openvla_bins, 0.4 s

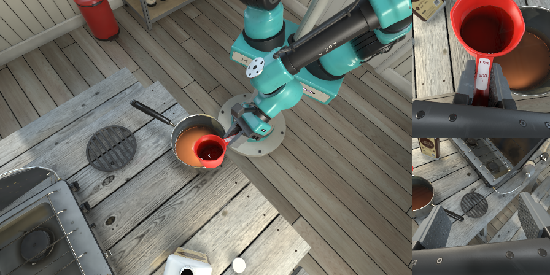R -219 -334 431, -20 98 7, -87 -15 -46, 94. L 77 6 605, -60 68 41, -40 -70 59, 19. Camera 755, 4 -36 -93

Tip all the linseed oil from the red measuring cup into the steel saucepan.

128 128 128 128 128 128 255 126 126 126 85 148 120 1
